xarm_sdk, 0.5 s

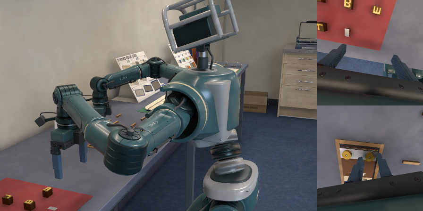R 486 -91 41, -2 0 -100, 33 -94 0, 32. L 311 388 115, 0 0 -100, -2 -100 0, 109. Base. Camera -267 1193 557, 35 -90 -26, -93 -36 0
right.set_servo_cartesian([486.3, -90.7, 41.2, -179.9, 0.9, 19.3])
right.set_gripper_position(247)
left.set_servo_cartesian([311.5, 387.7, 115.0, -179.9, -0.2, -1.3])
left.set_gripper_position(842)
base.move(0.0, 0.0, 0.0)

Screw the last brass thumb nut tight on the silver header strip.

right.set_servo_cartesian([433.5, -154.8, 106.1, -179.9, 0.6, 19.3])
right.set_gripper_position(541)
left.set_servo_cartesian([311.1, 387.6, 115.2, -179.9, -0.2, -1.3])
base.move(-0.1, -0.1, 0.0)
